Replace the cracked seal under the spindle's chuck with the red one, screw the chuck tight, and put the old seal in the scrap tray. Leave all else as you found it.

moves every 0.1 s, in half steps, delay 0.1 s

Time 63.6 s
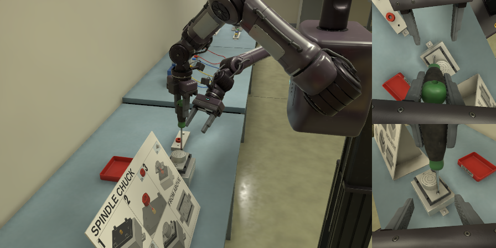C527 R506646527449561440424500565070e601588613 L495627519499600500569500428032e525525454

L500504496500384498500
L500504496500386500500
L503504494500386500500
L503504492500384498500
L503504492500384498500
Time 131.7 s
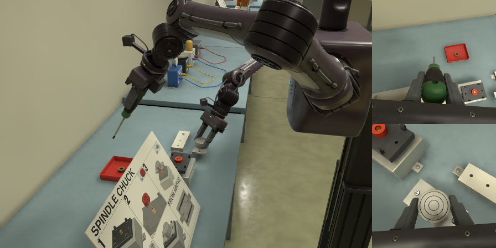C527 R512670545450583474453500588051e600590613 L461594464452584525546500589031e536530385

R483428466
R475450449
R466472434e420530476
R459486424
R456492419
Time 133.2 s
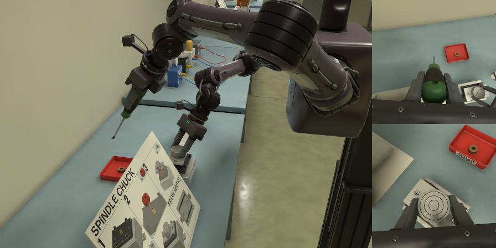C527 R490659506450583474453500588051e561604591 L461594464452584525546500589031e537530385

hold
hold
hold
R506498503
hold
hold
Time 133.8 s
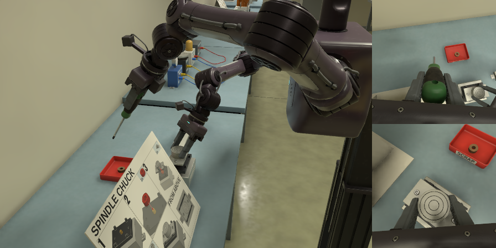C527 R490659506450583474453500588051e562604591 L461594464452584525546500589031e537530385

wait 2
R502498500
R502500500
R502504500
R502506502
R502506502
R502506500
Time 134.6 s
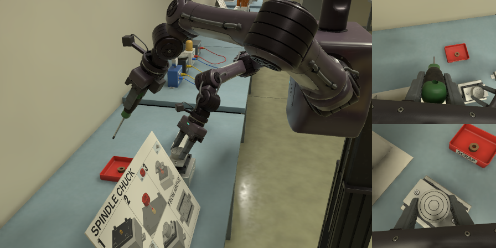C527 R490661507450583474453500588051e562604591 L461594464452584525546500589031e537530385

R504508500
R504508500
R502506500
R502502500
R504502500
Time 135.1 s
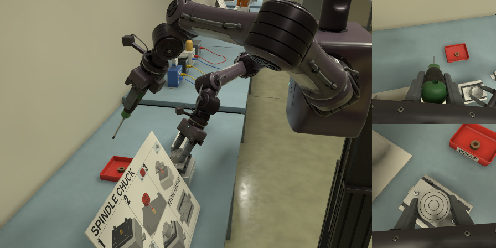C527 R490663506450583474453500588051e563605591 L461594464452584525546500589031e537530385

hold
R502500502
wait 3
R502500500500500500519
hold
hold
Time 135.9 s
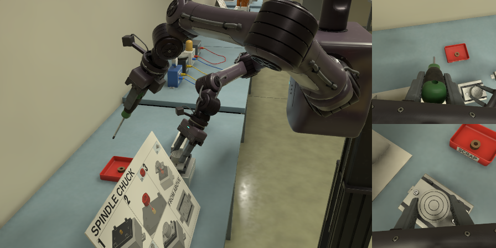C527 R490664506450582474453500588051e563605592 L461594464452584525546500589031e537530385

hold
hold
hold
R502494500 L507498509502496498500
R502488500 L512502523507488495500
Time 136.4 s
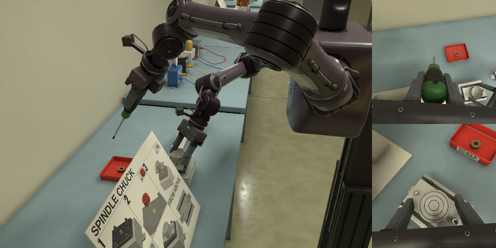C527 R490664506450583474453500588070e563606591 L461594464452584525546500589031e537530385

R504478502 L520506546509476489500
R504466504 L529510571514464483500
R507462511498496502500 L534512578518454478500
R514464520495490506500 L535514570522446476500e465488565
R523468530491484507500 L535516552523438474500e470494555
